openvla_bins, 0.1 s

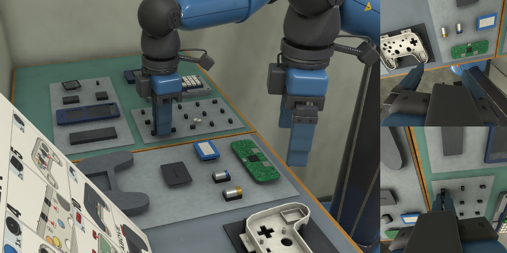R -56 0 837, -1 86 51, -39 -48 79, 9. L 154 17 631, -1 86 52, 8 -51 85, 94. Camera 448, 1 -86 -51

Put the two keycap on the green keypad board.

128 122 125 128 130 129 22 128 128 128 128 128 128 255
